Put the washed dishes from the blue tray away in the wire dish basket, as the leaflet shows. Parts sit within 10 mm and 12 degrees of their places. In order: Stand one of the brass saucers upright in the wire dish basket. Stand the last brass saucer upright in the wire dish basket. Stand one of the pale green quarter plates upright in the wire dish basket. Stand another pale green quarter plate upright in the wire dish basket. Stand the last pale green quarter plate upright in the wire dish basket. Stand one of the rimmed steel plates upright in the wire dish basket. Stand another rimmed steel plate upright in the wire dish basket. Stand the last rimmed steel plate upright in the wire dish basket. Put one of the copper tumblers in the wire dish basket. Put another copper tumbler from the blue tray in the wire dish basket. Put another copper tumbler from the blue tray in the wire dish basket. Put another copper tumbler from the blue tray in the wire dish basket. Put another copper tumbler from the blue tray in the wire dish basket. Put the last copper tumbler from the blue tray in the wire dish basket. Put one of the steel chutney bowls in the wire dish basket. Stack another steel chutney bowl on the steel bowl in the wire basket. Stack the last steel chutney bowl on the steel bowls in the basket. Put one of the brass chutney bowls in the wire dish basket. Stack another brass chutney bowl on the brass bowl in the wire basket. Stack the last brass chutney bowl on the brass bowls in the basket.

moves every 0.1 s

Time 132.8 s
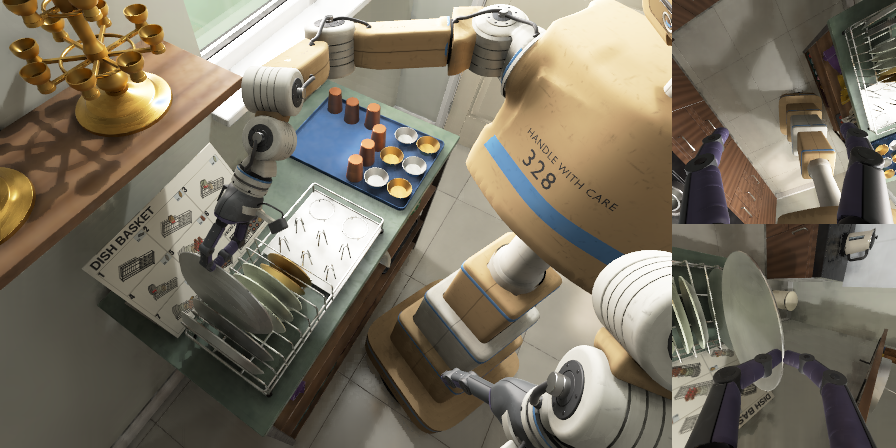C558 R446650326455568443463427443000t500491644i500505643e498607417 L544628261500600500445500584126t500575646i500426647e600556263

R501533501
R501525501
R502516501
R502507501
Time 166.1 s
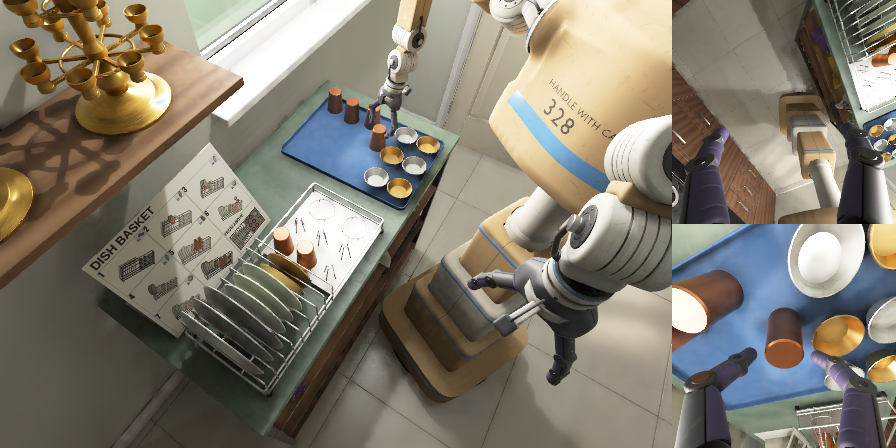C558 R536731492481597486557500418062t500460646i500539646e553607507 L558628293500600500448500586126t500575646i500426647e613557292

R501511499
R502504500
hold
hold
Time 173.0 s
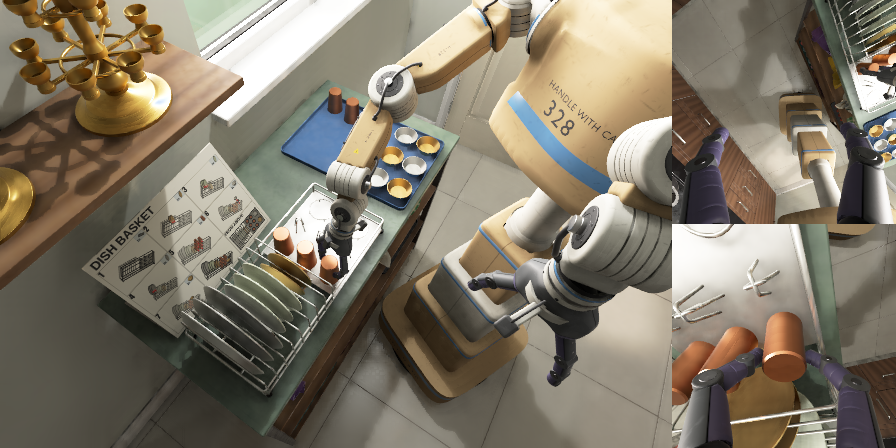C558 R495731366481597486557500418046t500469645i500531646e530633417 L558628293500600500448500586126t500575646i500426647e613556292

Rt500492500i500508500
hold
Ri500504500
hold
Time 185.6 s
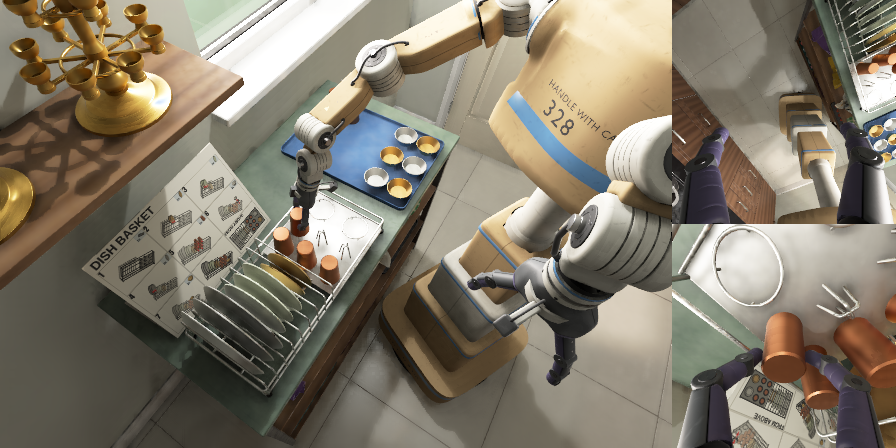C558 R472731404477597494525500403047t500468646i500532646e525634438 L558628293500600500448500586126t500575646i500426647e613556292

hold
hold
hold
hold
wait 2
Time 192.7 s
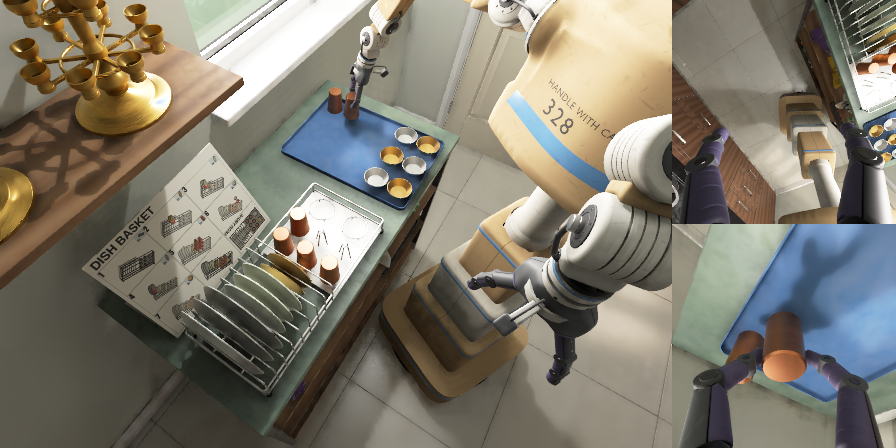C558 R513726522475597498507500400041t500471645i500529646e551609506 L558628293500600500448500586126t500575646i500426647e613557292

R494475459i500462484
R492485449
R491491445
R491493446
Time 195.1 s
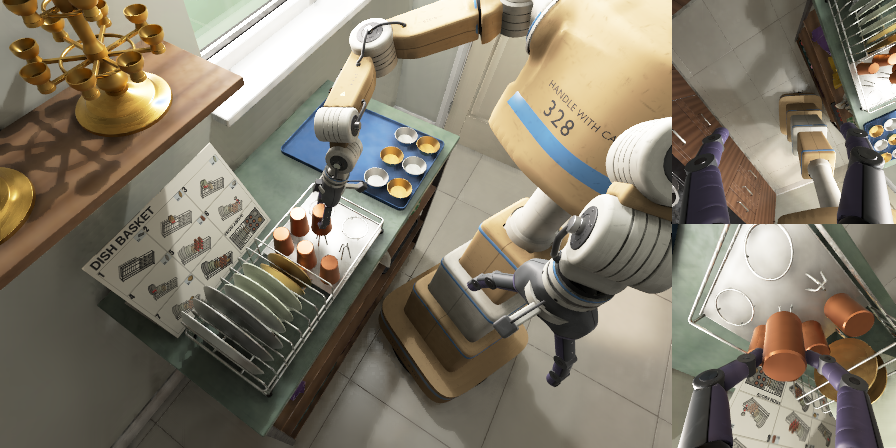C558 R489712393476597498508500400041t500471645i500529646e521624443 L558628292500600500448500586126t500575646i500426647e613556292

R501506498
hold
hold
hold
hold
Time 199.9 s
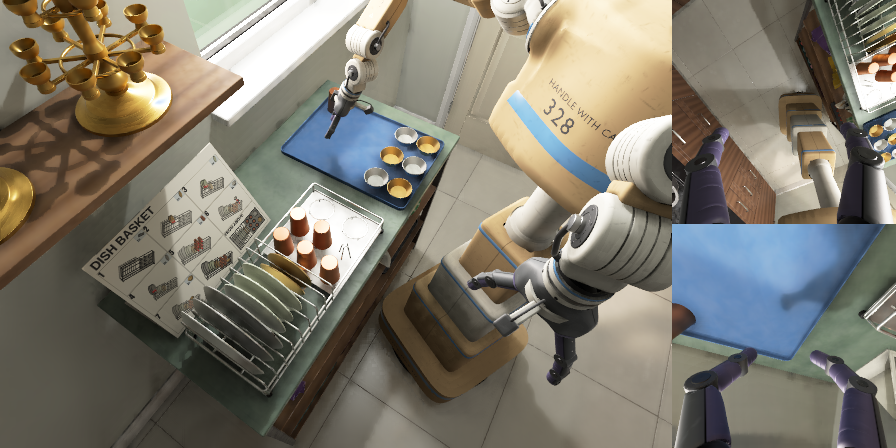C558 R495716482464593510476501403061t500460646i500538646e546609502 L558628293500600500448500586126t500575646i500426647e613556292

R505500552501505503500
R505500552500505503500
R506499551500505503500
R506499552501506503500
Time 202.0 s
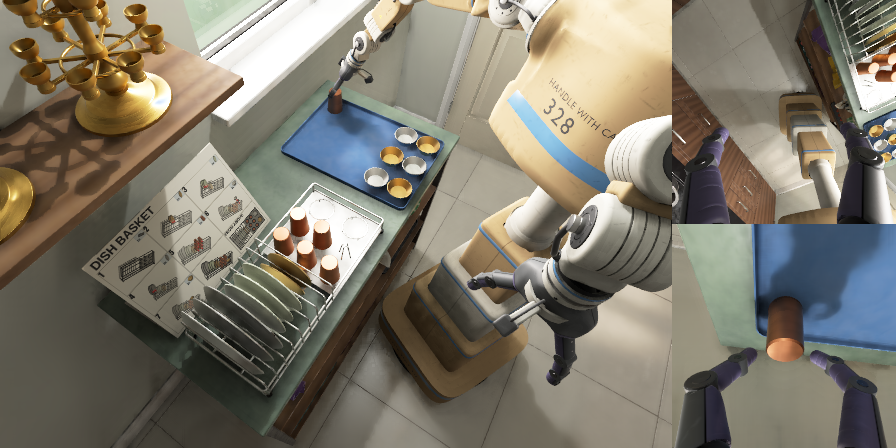C558 R499730540459589519457500410062t500460646i500539646e550619502 L558628293500600500448500586126t500575646i500426647e613557292

R501518499
R502511498
R502504499
hold
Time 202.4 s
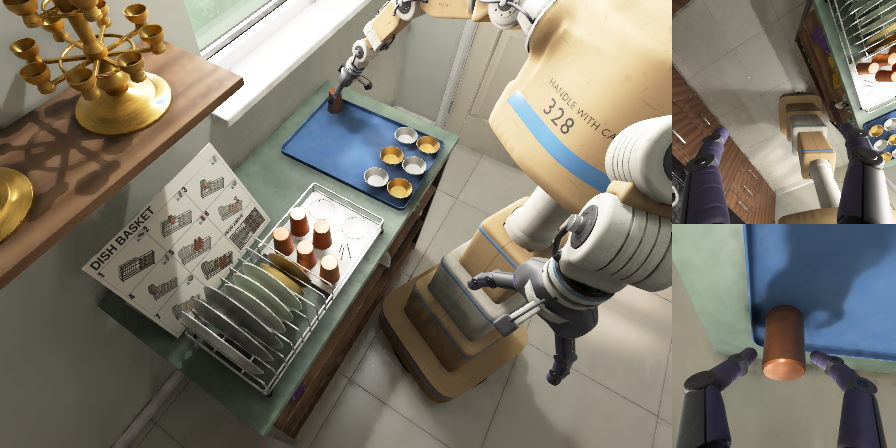C558 R499735539459589519457500410062t500460646i500539646e550627499 L558628293500600500448500586126t500575646i500426647e613557292

hold
R502498500500501500500t500506500i500494500
Rt500512500i500488500
Rt500508500i500492500
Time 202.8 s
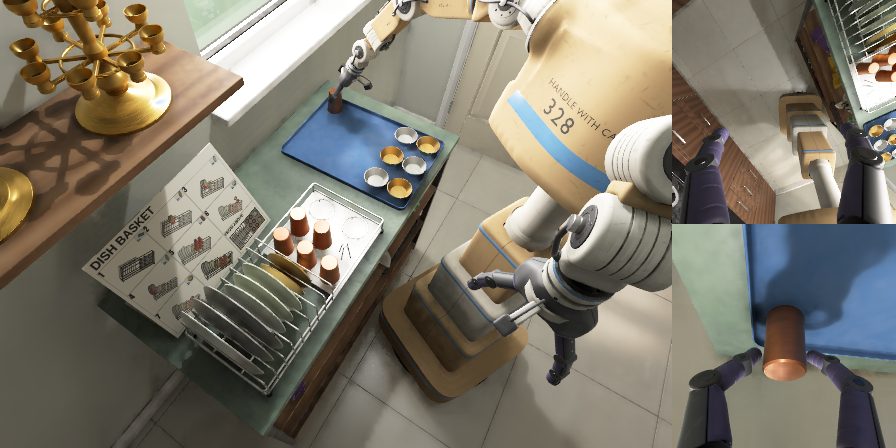C558 R499735540459589520456500410047t500468646i500532646e550627499 L558628293500600500448500586126t500575646i500426647e613557292

Ri500494500
Rt500506499i500489498
Rt500512497i500481495
hold
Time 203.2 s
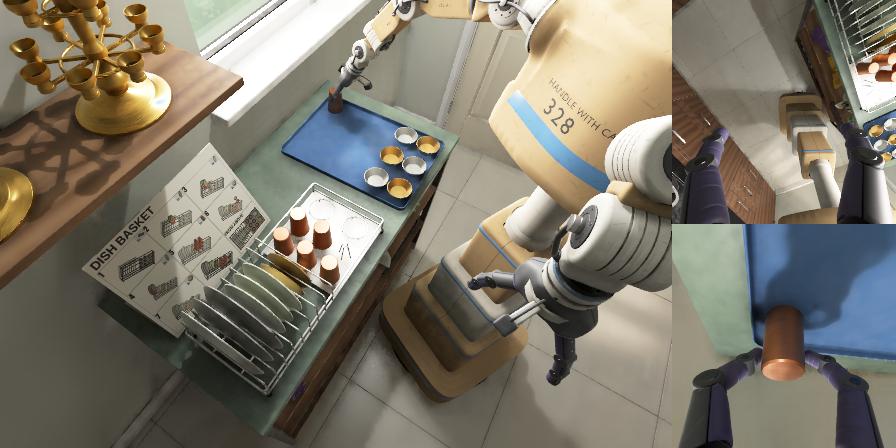C558 R499735540459589520456500410043t500470646i500529646e550627499 L558628293500600500448500586126t500575646i500426647e613557292

Rt500515496i500480494
hold
R501498499
Ri500480495
R501496499
R502488499
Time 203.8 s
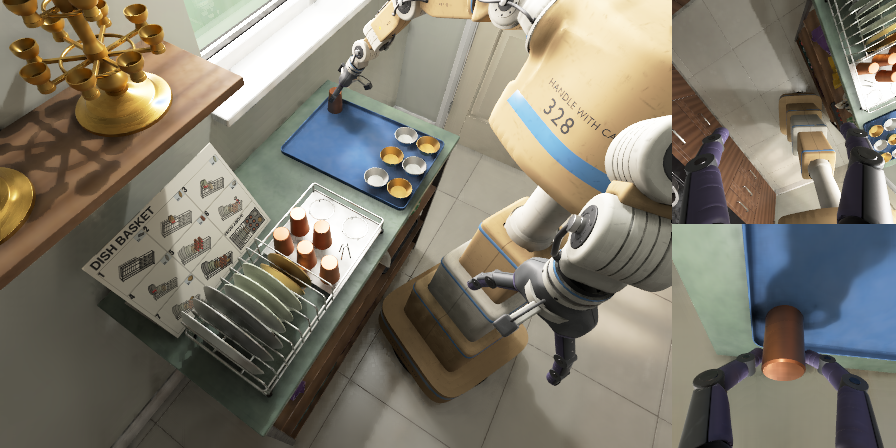C558 R499735539459589520457500410042t500470646i500529646e550627499 L558628293500600500448500586126t500575646i500426647e613557292

R502477497500499500500
R503469486500497500500
R505467473500495500500
R507476459500493500500
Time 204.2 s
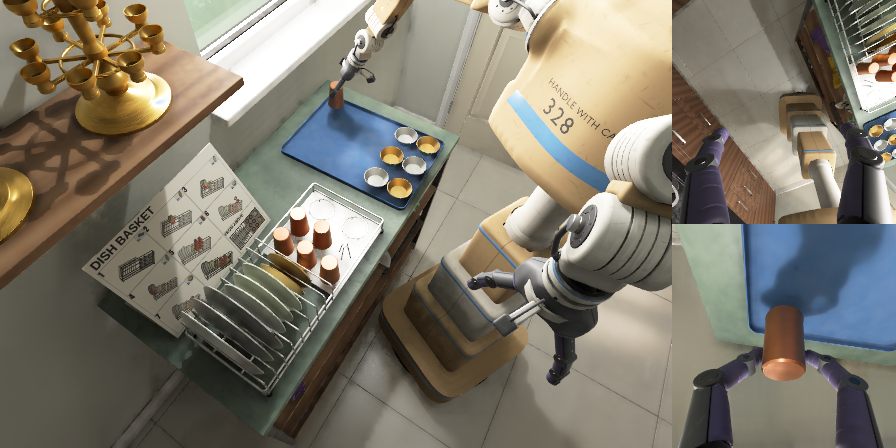C558 R500723532458589519461501408042t500470646i500529646e550611505 L558628293500600500448500586126t500575646i500426647e613557292

R508486449499491500500
R508492446499490500500
R508494447499490500500
R508494447499490500500
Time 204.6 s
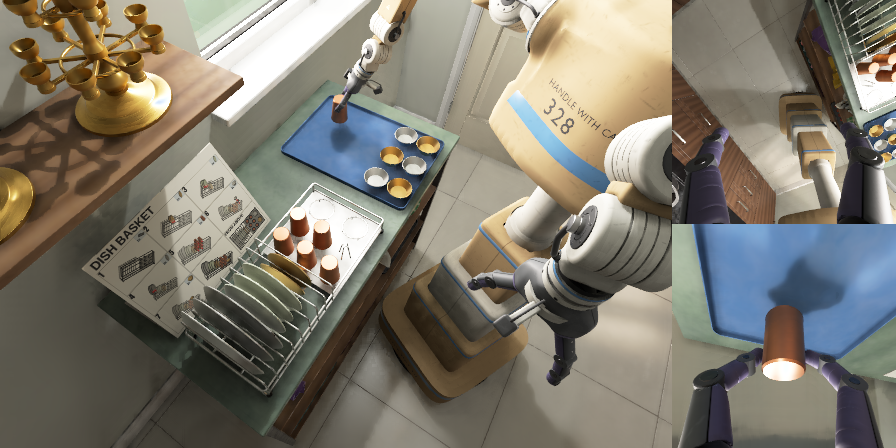C558 R503720508456589512475500403042t500470646i500529646e552604506 L558628293500600500448500586126t500575646i500426647e613557292

R508494446499490500500
R508494446500490500500
R508494444500490500500
R509494445500490500500
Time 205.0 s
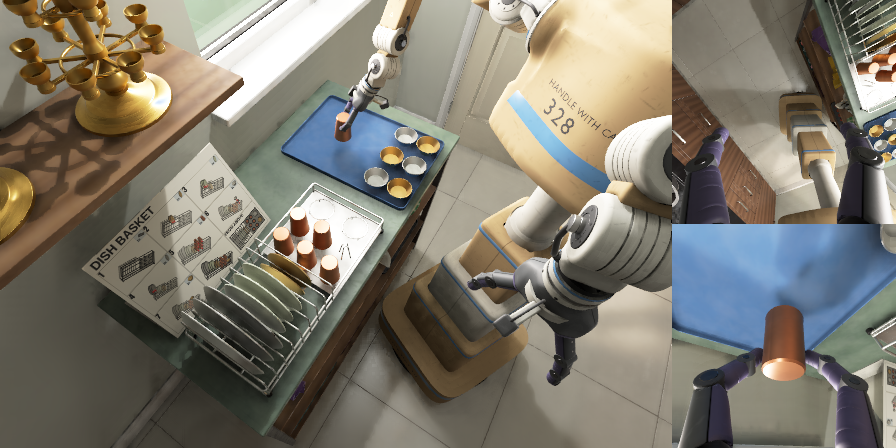C558 R506718485455589505489501401042t500470646i500529646e551604506 L558628293500600500448500586126t500575646i500426647e613557292

R509494446499490500500
R508494447499490500500
R507494445500490500500
R506494446500490500500
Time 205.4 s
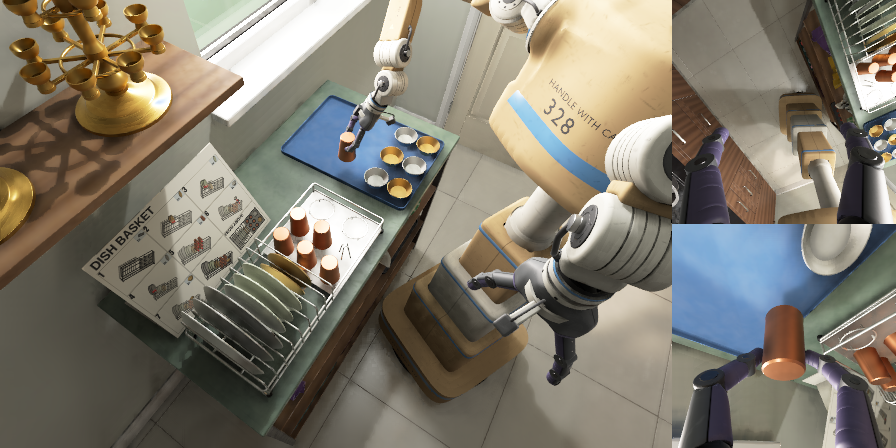C558 R509716461455589498505500400042t500470646i500529646e548610503 L558628293500600500448500586126t500575646i500426647e613557292

R505494446500489500500
R504494447500489500500e481519479
R503494446499490500500
R501493446499490500500
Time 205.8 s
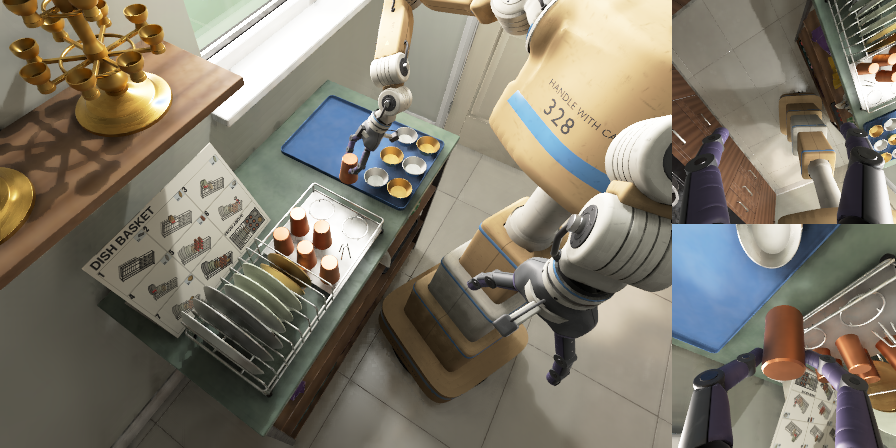C558 R510714438456589491520500402042t500470646i500529646e540618495 L558628293500600500448500586126t500575646i500426647e613556292

R500494445500489500500
R499493445501489500500
R498493446500489500500
R498494447500489500500
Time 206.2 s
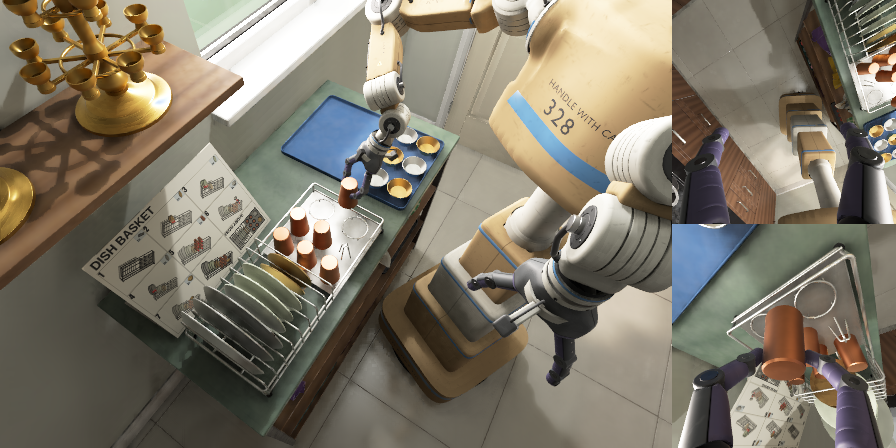C558 R508712414458589483536500407042t500470646i500529646e532626480 L558628293500600500448500586126t500575646i500426647e613556292

R499494446500489500500
R498493445500489500500
R498493447500489500500
R499496453500490500500e491503461
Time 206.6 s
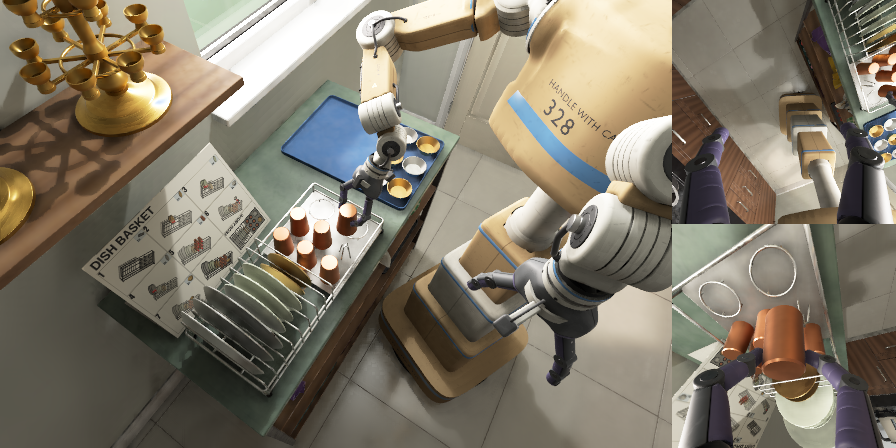C558 R507710390461589477551500414042t500470646i500529646e526631462 L558628293500600500448500586126t500575646i500426647e613556292

R500500463500492500500
R500505478
R501508492
R502506499500499501500
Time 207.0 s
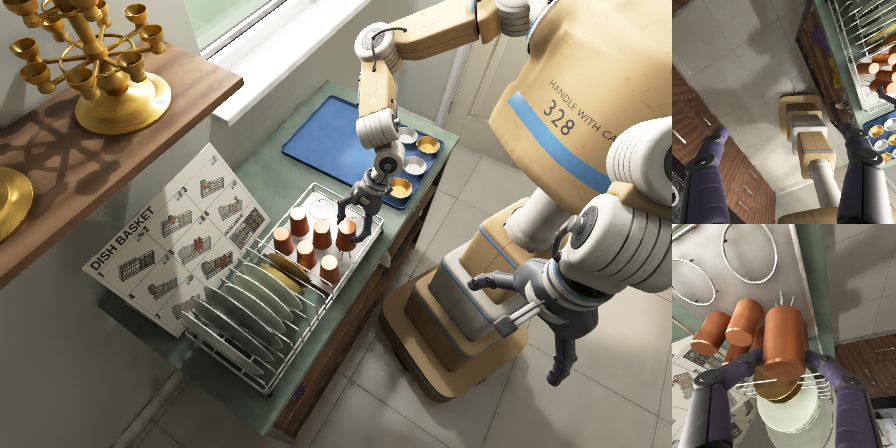C558 R507713382463589475556500417042t500470646i500529646e525633453 L558628293500600500448500586126t500575646i500426647e613556292

hold
hold
hold
R501507500
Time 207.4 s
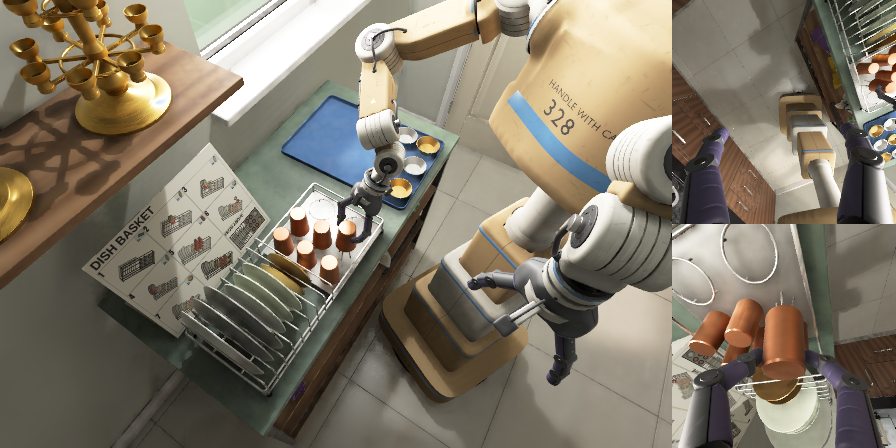C558 R506714382462589474557500418042t500470646i500529646e525633453 L558628293500600500448500586126t500575646i500426647e613556292

R501517500
R501523500
R501526500
R501525500
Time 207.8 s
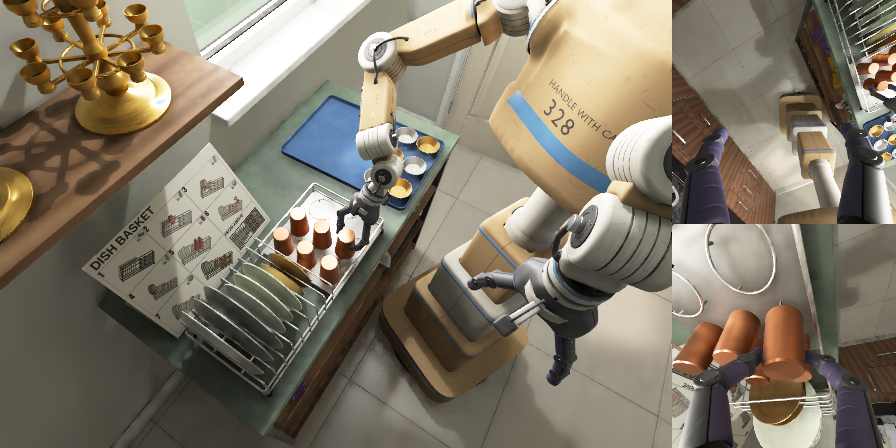C558 R506725382463589475556501417042t500470646i500529646e527638452 L558628293500600500448500586126t500575646i500426647e613556292

R501520500
R502512500
R501506500t500510498i500484496
Rt500503499i500495499
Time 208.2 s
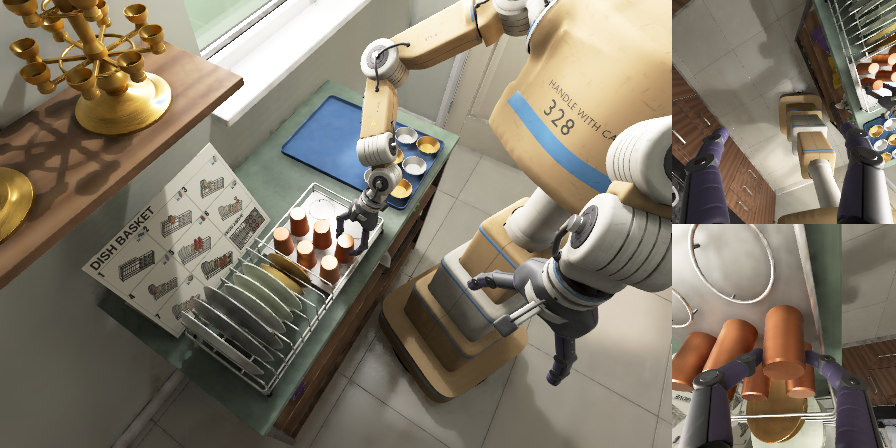C558 R506731382462589475556500417042t500470646i500529646e529640451 L558628293500600500448500586126t500575646i500426647e613556292

R502500500t500499500i500501500
Rt500497500i500503500
Rt500496500i500505500
Rt500492500i500509500
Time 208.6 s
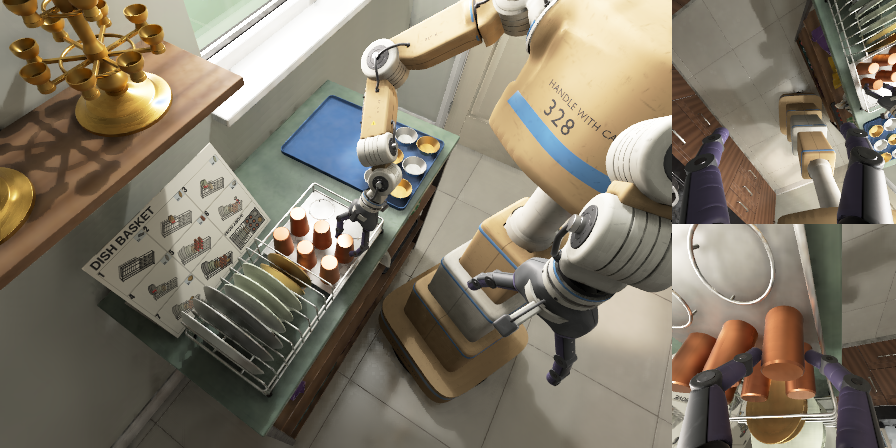C558 R506731382462589475557500418050t500466646i500533646e529641451 L558628293500600500448500586126t500575646i500426647e613556292

Ri500507500
Rt500496500i500504500
hold
hold
R502488501
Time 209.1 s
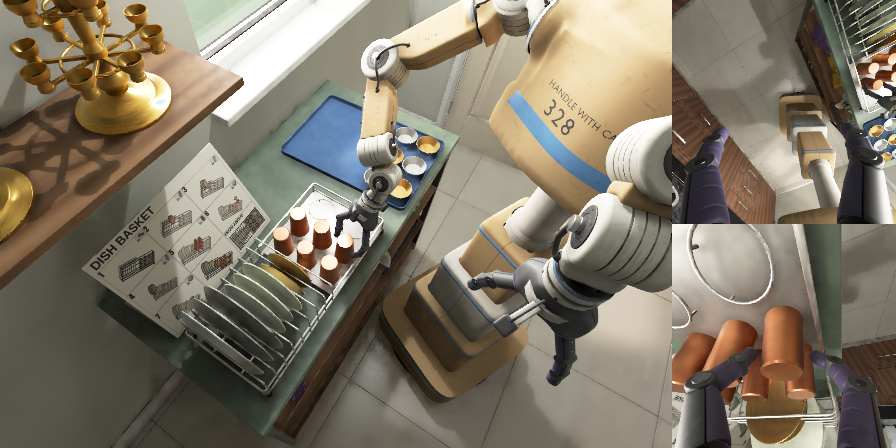C558 R506731382462589475557500418061t500461646i500538646e529641451 L558628293500600500448500586126t500575646i500426647e613556292

R503477503500501500500t500499500i500502500
R509472513500504499500e494488511
R517473524501506497500t500496500i500504500e495488516
R524485535502508496500t500497500e501494520
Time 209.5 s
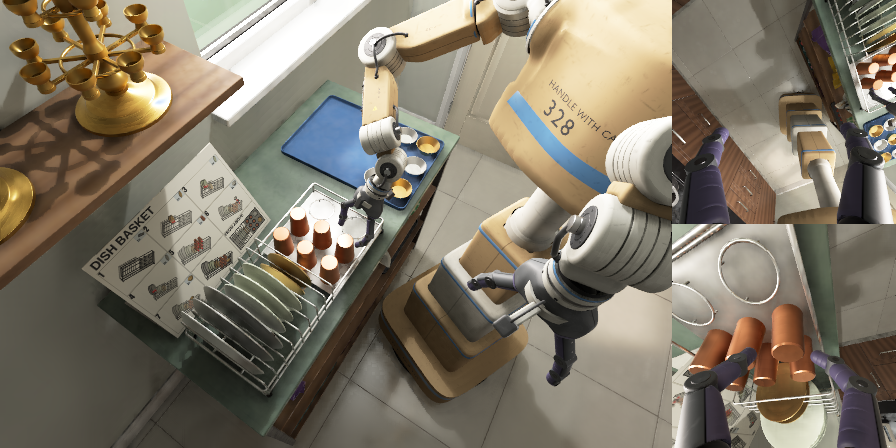C558 R510721387463590476553499415064t500459646i500540646e527636457 L558628293500600500448500586126t500575646i500426647e613556292

R528498542502511495500t500495500i500505500e506499523
R530504546502512495500e508500525
R529506546502511495500t500495500i500505500
R526506548502511495500i500504500
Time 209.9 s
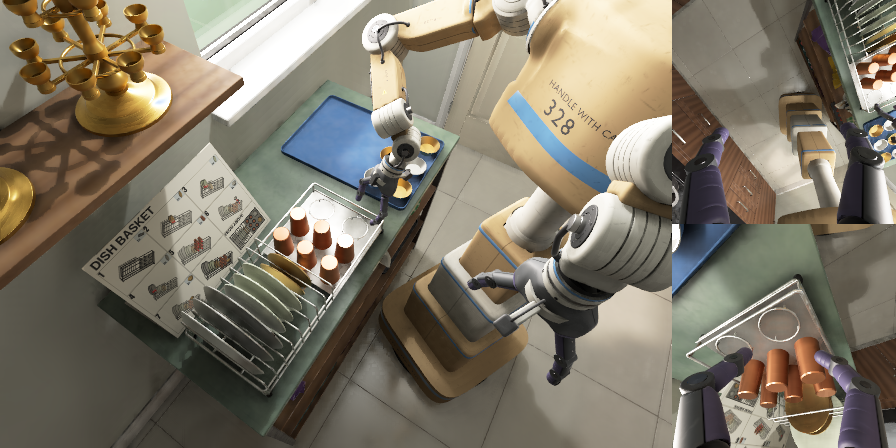C558 R522722407466593484538498408074t500454646i500545647e531636469 L558628293500600500448500586126t500575646i500426647e613556292

R522505550502511495500t500495500i500505500
R517505550502511495500t500497500
R515505552502511495500t500496500i500505500
R512505553502510496500
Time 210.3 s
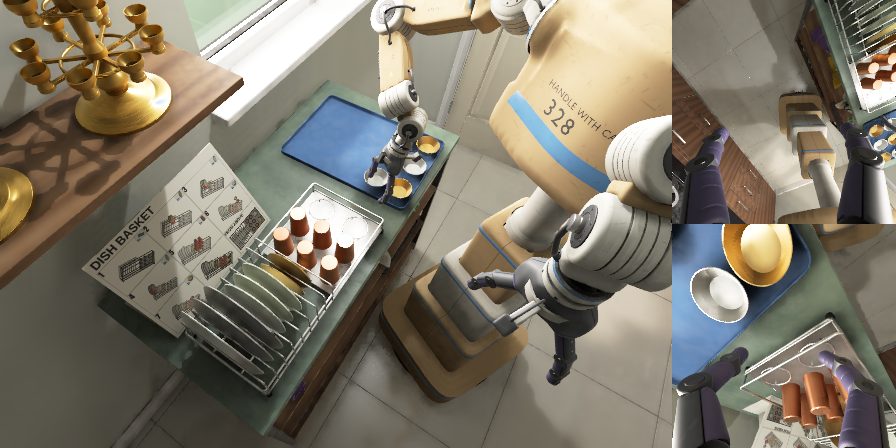C558 R530724429471595492522498402083t500450646i500549647e537631484 L558628293500600500448500586126t500575646i500426647e613556292

R509505551502510496500t500496500i500504500
R507506545501509496500
R505508537501507497500
R504510522
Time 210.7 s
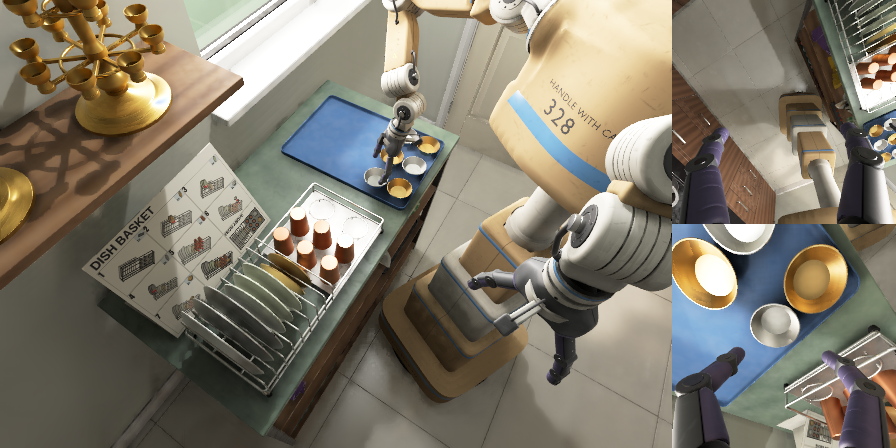C558 R532728449476597498509500400091t500446646i500553647e543623495 L558628293500600500448500586126t500575646i500426647e613557292

R502511508500501500500
R502507501
hold
R502499500500500500500
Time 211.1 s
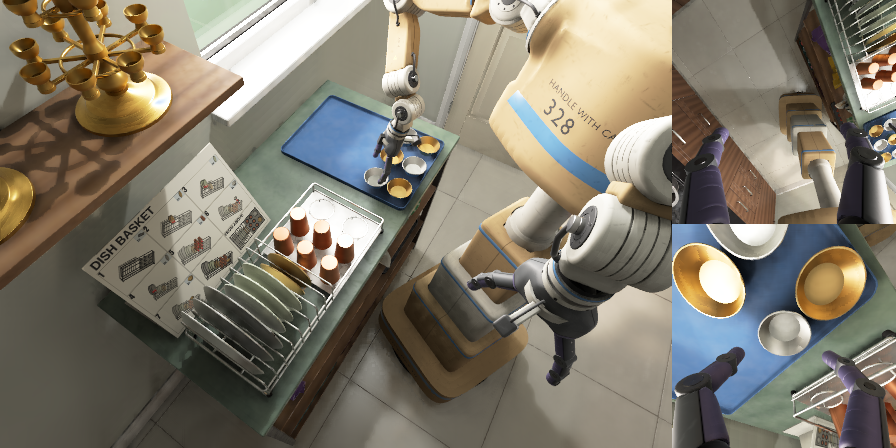C558 R533732451476597498508500400091t500446646i500553647e544624496 L558628293500600500448500586126t500575646i500426647e613557292

hold
R501498500
hold
R501500499
R501507499
R502515500
